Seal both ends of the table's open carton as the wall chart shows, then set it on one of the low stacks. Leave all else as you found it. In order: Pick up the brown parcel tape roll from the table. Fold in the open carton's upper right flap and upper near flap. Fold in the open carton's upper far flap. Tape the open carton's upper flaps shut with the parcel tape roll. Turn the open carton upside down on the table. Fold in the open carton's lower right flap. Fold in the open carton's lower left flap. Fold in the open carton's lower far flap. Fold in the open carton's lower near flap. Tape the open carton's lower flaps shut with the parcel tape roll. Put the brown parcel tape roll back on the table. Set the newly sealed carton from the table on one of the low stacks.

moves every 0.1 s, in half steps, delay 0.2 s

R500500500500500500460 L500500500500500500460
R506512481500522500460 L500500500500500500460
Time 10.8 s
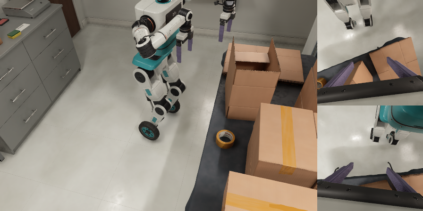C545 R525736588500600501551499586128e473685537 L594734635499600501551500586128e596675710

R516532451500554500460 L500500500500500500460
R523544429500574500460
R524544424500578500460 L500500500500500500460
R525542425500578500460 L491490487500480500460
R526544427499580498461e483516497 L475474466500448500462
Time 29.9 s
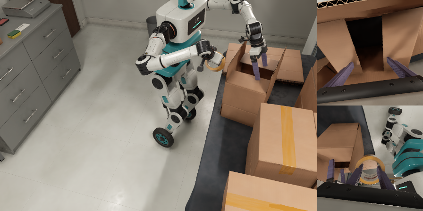C545 R568717546535567565421483560052e474697515 L631739544529594483551500586128e608679631

R566514475e559498492
R559518469e555496495
R555522470e552500497
R549524472
R546524474 L501494502498498501500
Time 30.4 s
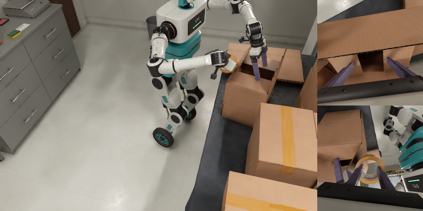C545 R585721541536563569422479559052e491697513 L631739544529594483551500586128e608678631

R540524476 L507456510486486505500
R535522480 L511416519476474508500
R520514490 L512402523471468511500
R506504498 L511408519471468514500
L512430513474460519500
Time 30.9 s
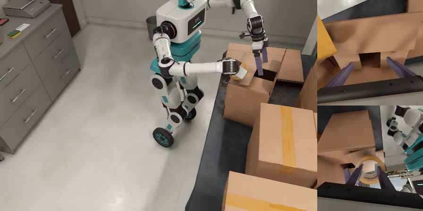C545 R596727535536563569422479559052e501699513 L633727546528593475538513592128e614670641

L513454511477450526500
L515468507478448531500
L515472504476448532500
L515476504476446532500e508494521
R500500500 L515480504476446532500e511494522
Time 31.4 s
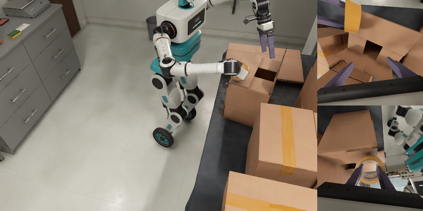C545 R596727535536563569422479560052e501699513 L637711549522591463491539592128e618666649

L517486500476448532500e515500524
L516494495476448532500
L518504494475448533500
L519512492475450533500
L520522493480456530500
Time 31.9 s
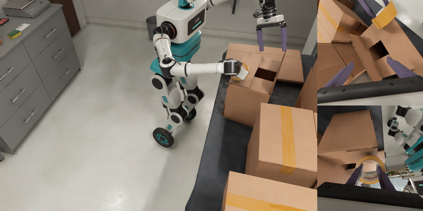C545 R596727535536563569422480560052e501699513 L642707549516586452436546562128e622666656

L515534494483464525500
L509550499490480517500
L501560502500496510500
L483552510506504508500
L464536519509506509500
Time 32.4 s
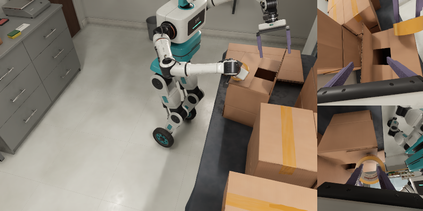C545 R596727535536563569422480560052e501699513 L646717549513582444412535531128e627673660

L447516529513508511500
L435508533517510513500
L433516526522512516500
L440532519525512521500
L465546506524512520500
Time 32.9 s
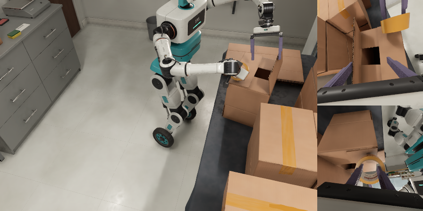C545 R596727535536563569422480560052e501699513 L633724555501588453411522540128e628673660

L489552498517510517500
L502548496512506513500
L509538496506504508500
L508530497
L503524498
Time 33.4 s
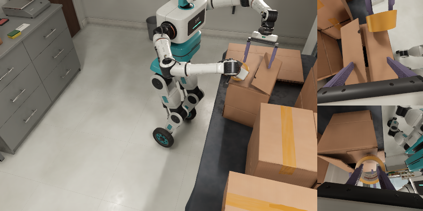C545 R596727535536563569422480560052e501699513 L627736556483594469413500550128e625681649

L502514499
L503512500
hold
hold
hold
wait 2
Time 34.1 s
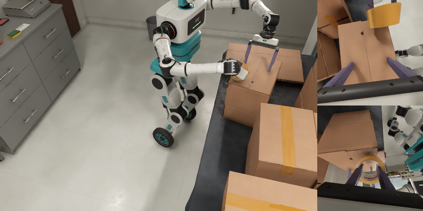C545 R596727535536563569422480560052e501699513 L628739555481593469414500551128e626683649

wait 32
R483480517528506502500
R463462537554514503500
R457458546562516504500
R465460555560512504500
R484470576547504503500
R499482594534498503500e480512502
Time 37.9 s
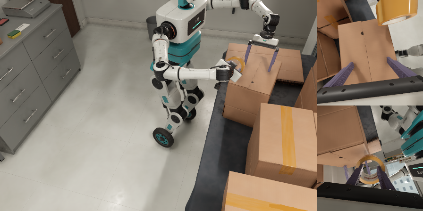C545 R589720543542535583429456555052e488706513 L628739555481593469414500551128e626683649

R514490601531500505500
R526492600531508509500
R542496596532516517500
R555498589532524521500
R561500587535528524500
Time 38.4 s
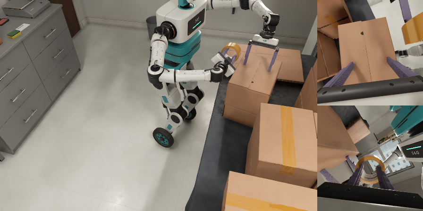C545 R591716569546509588435436540049e485711514 L628739555481593469414500551128e626683649

R563500583535528524500
R566504578531528522500
R573508573524528520500
R585510562516530515500
R594512551508532511500
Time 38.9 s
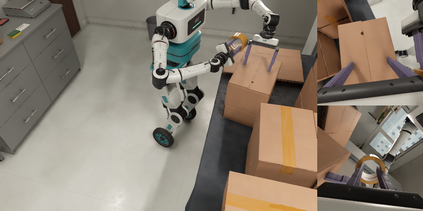C545 R608716592567496574461413531049e495717515 L628739555481593469414500551128e626683649

R594512545503532510500
R591512538503534510500
R580518521502546506500e589550544
R566522502500558500500e582578562
R555522490499566498500e585582579
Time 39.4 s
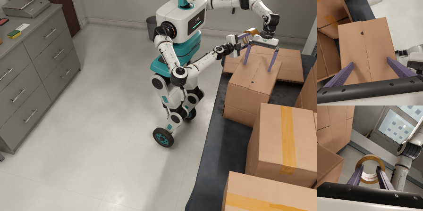C545 R632719605587500549481408533049e521723522 L628739555481593469414500551128e626683649

R551518485500568497500e590574598
R548520485500568497500e592562616
R545524484500566497500e584548627
R540542483499558498500e562538616
R533562481499548498500e539532598
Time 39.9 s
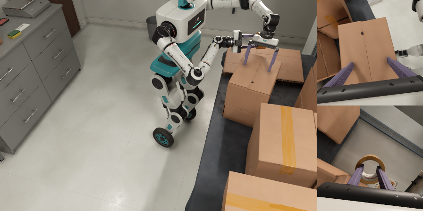C545 R646726602600500490503407538049e544741550 L628739555481593469414500551128e626683649

R526576481499536498500e521530576
R520580483499528498500e509526560
R509574486499518498500e499522540
R500558490500510500500e494516522
R498532494
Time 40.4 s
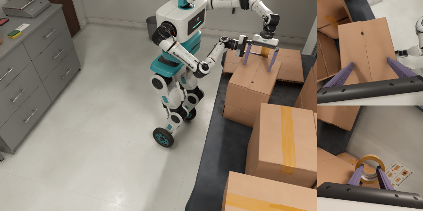C545 R654745597589498454516408534049e549748569 L628739555481593469414500551128e626683649

hold
hold
hold
R499500496
R495502489
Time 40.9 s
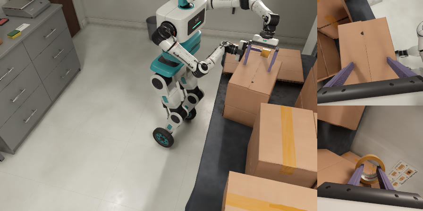C545 R653751597588499452517407534049e549749570 L628739555481593469414500551128e626683649

R491502484
R492502486
R496500488
hold
R497500490
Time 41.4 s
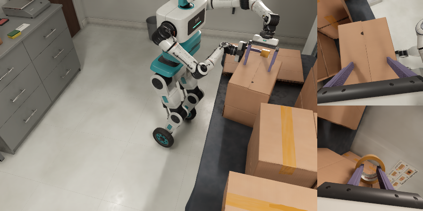C545 R652751595588499453517407534049e547750568 L628739555481593469414500551128e626683650

R499500491
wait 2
R499500491494502502500
R500500493486502508500
R500500493477502512500
R500500493473502514500
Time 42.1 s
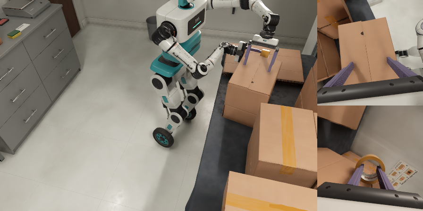C545 R652751595588499453518409536049e547750568 L628739555481593469414500551128e626683650

R499500491472502516500
R499500491472502516500
R500500493475502513500
R500498493
hold
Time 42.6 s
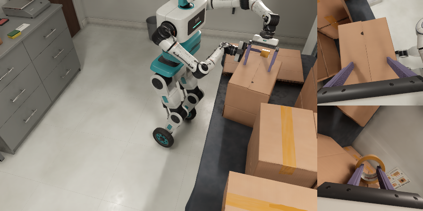C545 R652751595588499453529423557049e549748567 L628739555481593469414500551128e626683650

R500496493498502501500
hold
hold
R502478499480502510500
R502460503462502520500e525464494
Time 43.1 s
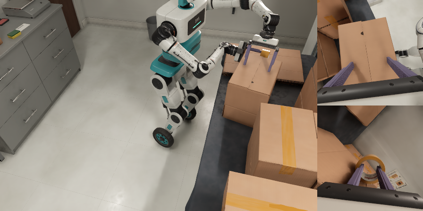C545 R652751595588500453532426559049e549747567 L628739555481593469414500551128e626683650

R505454506456500524500
R506456508459500522500
R502454503483500510500 L503512500
R498456497506500495500
R493456487521500488500
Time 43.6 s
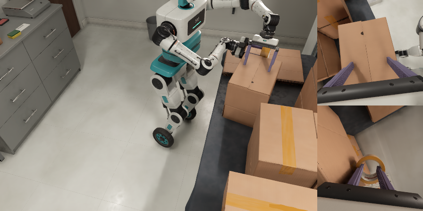C545 R653740596588500452542454578049e555739565 L628739555481593469414500551128e626683649

R492458481525500484500e495496484
R488464477525500484500e493498480
R486468471525502484500e486504478
R484476467525502484500e482508476
R481484464524500485500
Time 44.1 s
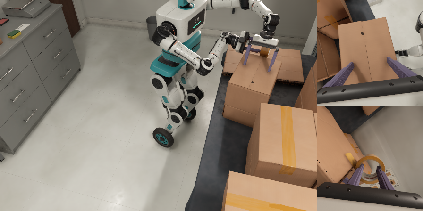C545 R650730592588500452536434566049e552739560 L628739555481593469414500551128e626683649

R479496461519500489500
R479506461515500489500
R481508464508502494500
R485506469503502498500e480502475
R488504474e482498476
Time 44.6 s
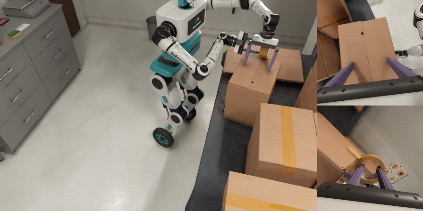C545 R645728582588499452527419552049e545743553 L628739555481593469414500551128e626683649

R488506474e484498477 L504510499
R493506483e491500487 L510500497502498499500
R499506491 L518490494502496499460
L525482490500494497460
L525480487498496497460
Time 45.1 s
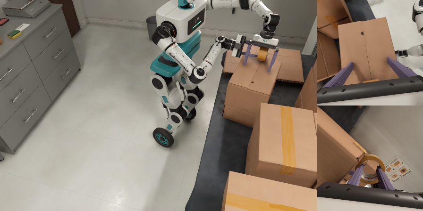C545 R642728577588498452526418551049e542742548 L629739555482594470413499550128e625683648

L529490482496496495500
L535496480497496492500
L536500479496496491460
L536500479494496492460
L534502478494496492460
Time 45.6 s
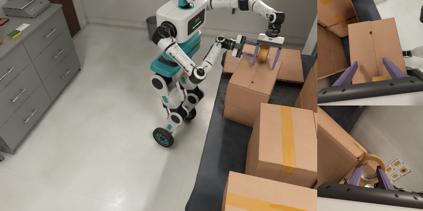C545 R642728576588498452526418551049e542742548 L637735551487594467411504546088e621682643

L532504479496498491460
L524508485497498492500
L519514492
L511518495
L503520498499500498500
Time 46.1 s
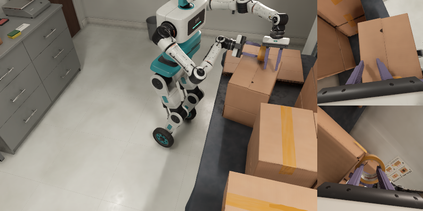C545 R642728576588498452526418551049e542742548 L645737546494593463411512544048e618684639

L502514499
L502516499
hold
hold
hold
